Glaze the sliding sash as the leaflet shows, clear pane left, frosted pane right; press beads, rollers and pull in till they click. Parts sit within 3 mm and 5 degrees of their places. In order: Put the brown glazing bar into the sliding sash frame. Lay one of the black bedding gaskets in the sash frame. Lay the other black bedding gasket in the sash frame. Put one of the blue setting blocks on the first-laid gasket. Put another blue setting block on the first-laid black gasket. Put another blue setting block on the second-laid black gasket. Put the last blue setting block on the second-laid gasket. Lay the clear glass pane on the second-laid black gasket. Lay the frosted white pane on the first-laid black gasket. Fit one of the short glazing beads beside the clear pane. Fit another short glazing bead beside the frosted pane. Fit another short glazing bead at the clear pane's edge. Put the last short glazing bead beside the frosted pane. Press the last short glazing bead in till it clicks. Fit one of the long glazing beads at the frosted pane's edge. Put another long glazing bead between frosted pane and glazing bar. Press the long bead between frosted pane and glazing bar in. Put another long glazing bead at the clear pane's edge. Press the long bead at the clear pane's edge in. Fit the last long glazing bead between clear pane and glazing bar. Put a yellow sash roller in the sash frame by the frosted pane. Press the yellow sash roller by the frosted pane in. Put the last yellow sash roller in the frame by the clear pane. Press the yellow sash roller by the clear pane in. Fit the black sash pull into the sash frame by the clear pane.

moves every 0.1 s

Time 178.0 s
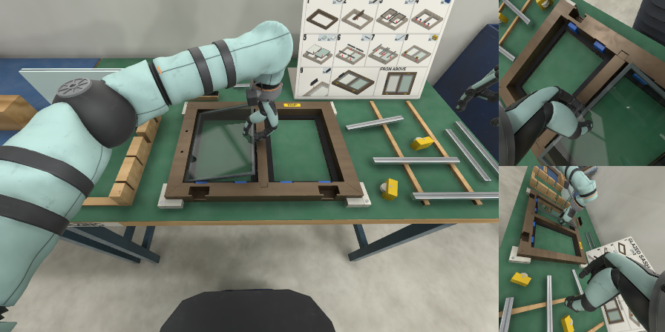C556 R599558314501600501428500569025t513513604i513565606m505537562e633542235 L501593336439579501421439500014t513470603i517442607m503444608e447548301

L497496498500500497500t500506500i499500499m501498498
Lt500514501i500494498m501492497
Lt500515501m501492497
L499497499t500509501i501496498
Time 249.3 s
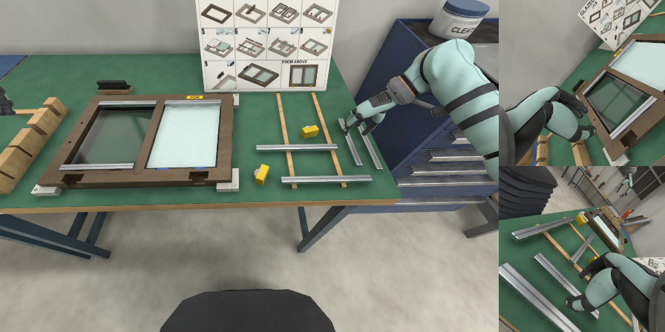C556 R572598342500600501400500497025t513513604i513565606m505537562e612569277 L398556312499600501502501400024t513479605i517442605m503442605e373514218

L500498498
Rt500498500i500503500m500500503
Rt500492501i501511501m499503517
Rt500483500i503517500m498522536
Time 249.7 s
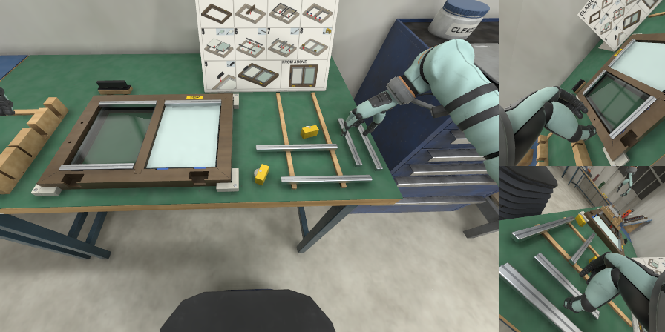C556 R572598342500600501400500497033t512509605i513572606m504537572e612569277 L398556312499600501502501400024t513479605i517442605m503442605e373514218

Rt500480499i505520499m499542539
Rt500484498m499549526
Rm500532508
Ri501503499m500518500
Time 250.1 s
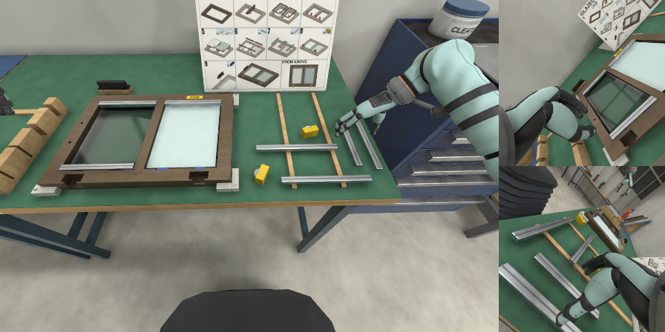C556 R572598342500600501400500497081t512491604i518588604m503584606e612569277 L398556312499600501502501400024t513479605i517442605m503442605e373514218

hold
hold
hold
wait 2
R499499497500499500500t500509501i500490501m500495500
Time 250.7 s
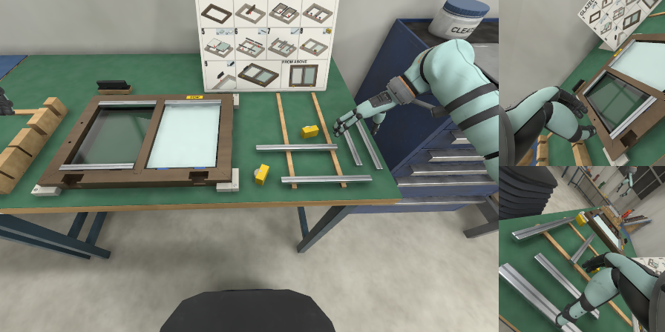C556 R572598342500600501400500496081t512490603i518589604m503590605e612569277 L398556312499600501502501400024t513479605i517442605m503442605e373514218

R498499496t500514501i500485501m500489500
Rt500514501i500485501m500488500
R499498498t500511500i500487500m500488500
Rt500511500i500487500m500488500
